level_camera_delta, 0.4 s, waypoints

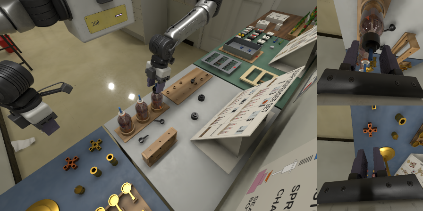R -353 381 229, -2 100 -9, 86 -3 -50, 16. L -29 444 466, -19 97 -18, 69 0 -72, 45. Base. Camera 608, -3 78 63, 100 3 0

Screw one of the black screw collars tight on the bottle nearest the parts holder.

R486533472438472509549 L501460500503469502505
